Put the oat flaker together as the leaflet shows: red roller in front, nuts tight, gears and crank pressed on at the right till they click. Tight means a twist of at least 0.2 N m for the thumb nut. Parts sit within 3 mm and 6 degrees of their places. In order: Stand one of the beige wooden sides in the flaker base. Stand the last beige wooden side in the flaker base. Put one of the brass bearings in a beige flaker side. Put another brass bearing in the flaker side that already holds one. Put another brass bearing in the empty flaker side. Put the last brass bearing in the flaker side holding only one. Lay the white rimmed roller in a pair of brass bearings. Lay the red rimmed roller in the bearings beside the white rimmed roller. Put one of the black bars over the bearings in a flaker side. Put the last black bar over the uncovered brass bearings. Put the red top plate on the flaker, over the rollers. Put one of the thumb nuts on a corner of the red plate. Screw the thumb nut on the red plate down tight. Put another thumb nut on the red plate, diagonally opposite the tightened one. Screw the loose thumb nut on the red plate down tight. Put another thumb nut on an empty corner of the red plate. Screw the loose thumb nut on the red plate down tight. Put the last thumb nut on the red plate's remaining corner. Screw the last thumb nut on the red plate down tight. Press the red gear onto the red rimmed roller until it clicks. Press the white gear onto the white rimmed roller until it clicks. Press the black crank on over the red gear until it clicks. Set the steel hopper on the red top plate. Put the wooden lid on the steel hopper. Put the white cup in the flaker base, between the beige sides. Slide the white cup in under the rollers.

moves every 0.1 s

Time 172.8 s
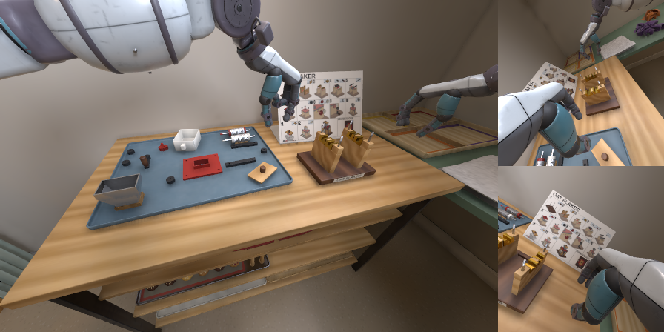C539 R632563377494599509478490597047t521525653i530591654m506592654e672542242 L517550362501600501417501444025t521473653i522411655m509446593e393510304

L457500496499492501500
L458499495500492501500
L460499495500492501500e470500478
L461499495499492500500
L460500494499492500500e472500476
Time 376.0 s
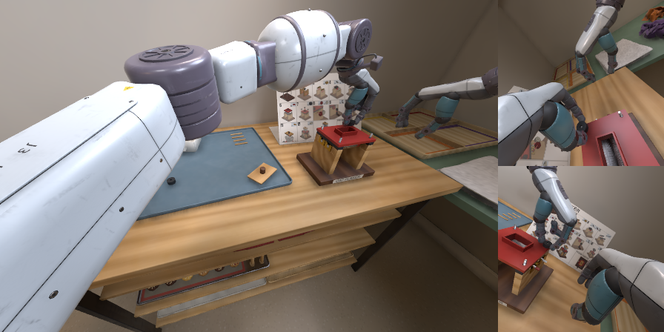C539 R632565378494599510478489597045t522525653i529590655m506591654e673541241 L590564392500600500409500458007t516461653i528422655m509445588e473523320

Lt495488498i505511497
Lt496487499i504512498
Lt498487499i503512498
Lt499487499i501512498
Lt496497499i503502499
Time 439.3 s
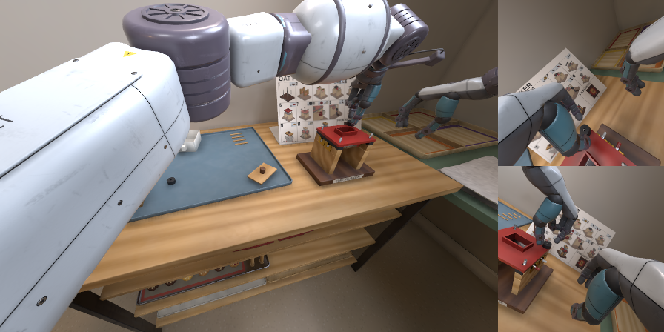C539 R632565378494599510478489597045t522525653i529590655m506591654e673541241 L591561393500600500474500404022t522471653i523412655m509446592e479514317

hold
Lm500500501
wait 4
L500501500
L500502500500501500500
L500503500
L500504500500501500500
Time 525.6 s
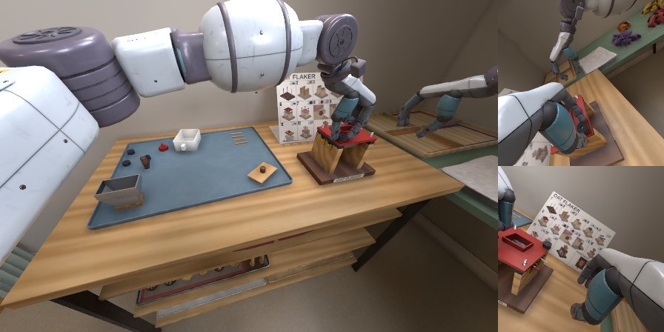C539 R632563377494599510478489597045t522525653i529590655m506591654e673540241 L570563363500600500405500469014t518467653i527421655m509444587e437518321

Lt504492498i498508498
Lt502489498i500511498
Lt499489498i501511498
L500500500i502511498
Lt498489498i504511498
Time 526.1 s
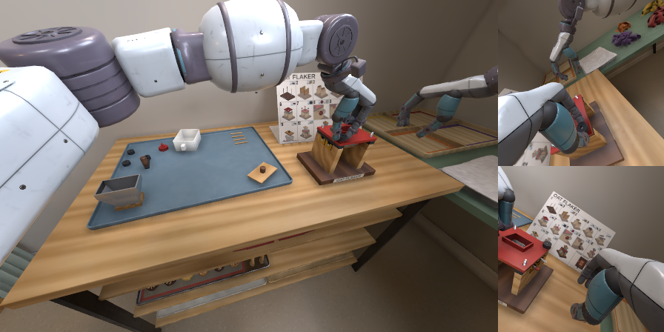C539 R632563377494599510478489597045t522525653i529590655m506591654e673540241 L570563363500600500405500469010t521465653i524424655m509444587e437518321

Lt497488498i505511497
Lt496487498i505512497
Lt496486498i505512497
Lt497485498i504513497
Lt499485498i503513497
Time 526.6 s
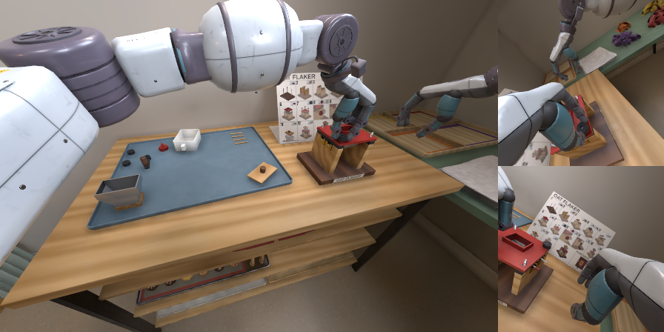C539 R632563377494599510478489597045t522525653i529590655m506591654e673540241 L570563363500600500405500469005t512461653i534427655m509444587e437518321

Lt500486498i500513497
Lt497496499i502504499
Lt496499499i503501499
Lt496500500i503499499
Lt500503500i500496499
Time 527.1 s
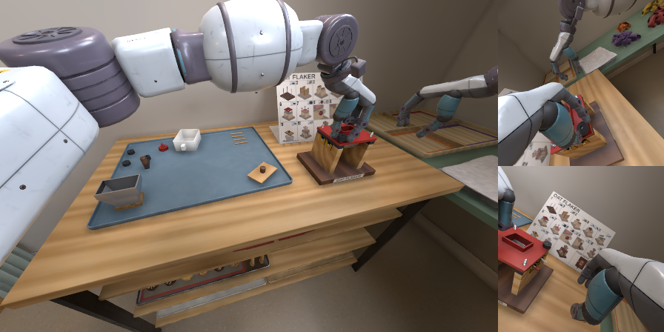C539 R632563377494599510478489597045t522525653i529590655m506591654e673540241 L570563363500600500405500469001t505458653i540431655m509444587e437518321

Lt507507500i494493500
Lt514508500i488492500
Lt515507500i486494500
Lt510501500i490499500
Lt505495499i496506499
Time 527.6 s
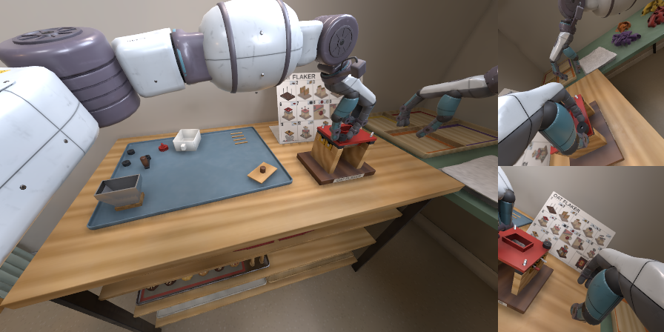C539 R632563377494599510478489597045t522525653i529590655m506591654e673540241 L570563363500600500405500469014t520467653i525421655m509444587e437519321

Lt503490498i500511498
Lt500489498i501512498
Li502511498
Lt498489498i503510497
Lt497489498i504511497
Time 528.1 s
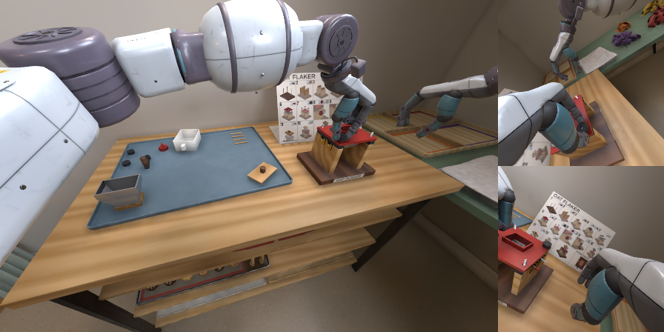C539 R632563377494599510478489597045t522525653i529590655m506591654e673540241 L570563363500600500405500469010t520465653i525425655m509444587e437519321

Lt496488498i505511497
Lt496487498i505512497
Lt497486498i505513497
Lt498485498i503513497
Li501513497
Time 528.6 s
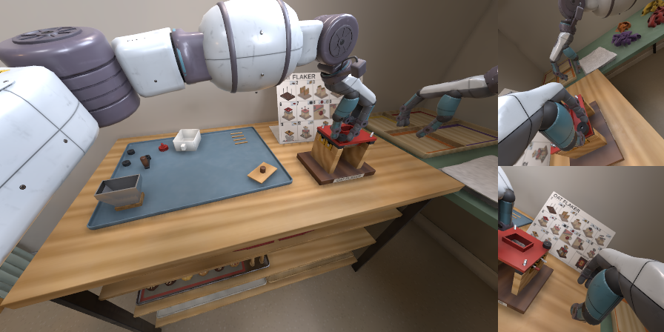C539 R632563377494599510478489597045t522525653i529590655m506591654e673540241 L570563363500600500405500469005t511461653i535428655m509444587e437518321

Lt497494499i502505499
Lt496497500i503503499
Lt495499500i504501499
Lt499501500i502498499
Lt504506500i496494500
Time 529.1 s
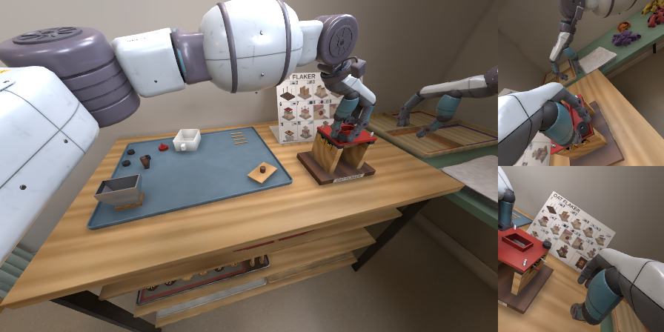C539 R632563377494599510478489597045t522525653i529590655m506591654e673540241 L570563363500600500405500469001t504458653i540430655m509444587e437519321

Lt511509500i489492500
Lt515508500i486493500
Lt513504499i489497499
Lt507497499i494503499
Lt503491499i498509499
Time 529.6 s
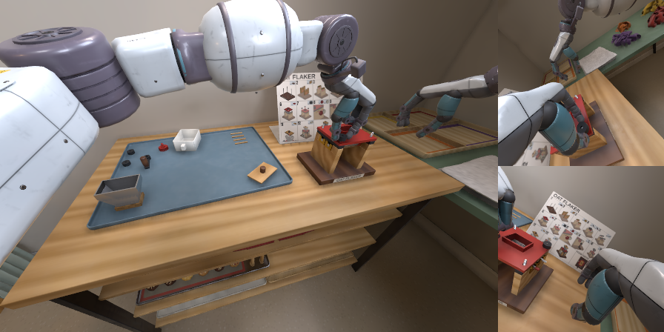C539 R632563377494599510478489597045t522525653i529590655m506591654e673540241 L570563363500600500405500469013t521466653i525422654m509444587e437519321

Lt502489498i501511498
Lt500489498i502511498
Lt499489498
Lt497489498i503511497
Lt496488498i504511497
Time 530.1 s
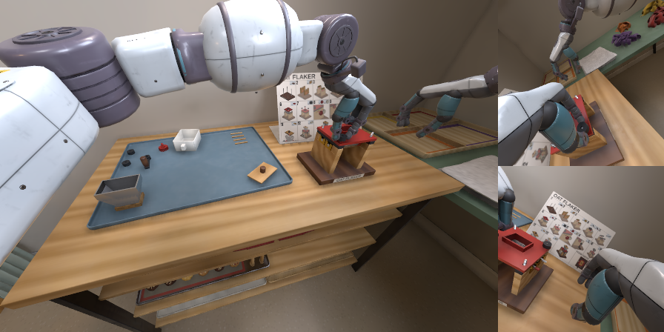C539 R632563377494599510478489597045t522525653i529590655m506591654e673540241 L570563363500600500405500469010t519464653i526424655m509444587e437518321

L500501500t496487498i506512497
Lt496486498i505513497
Lt497485498i504513497
Lt499485498i502514497
hold
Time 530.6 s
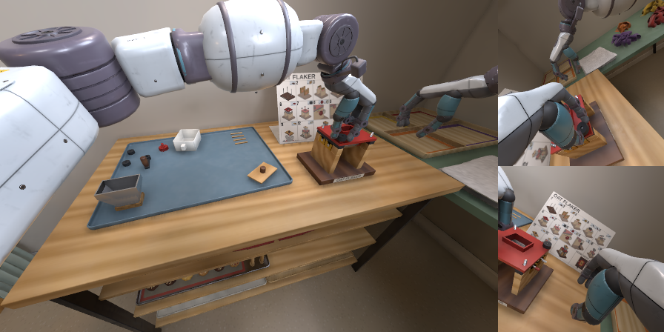C539 R632563377494599510478489597045t522525653i529590655m506591654e673540241 L570563363500600500405500469003t509460653i537429656m509444587e437518321

Lt497496499i502504499
Lt496499499i504501499
Li503499499
Lt502504500i499496500
Lt508508500i492492500
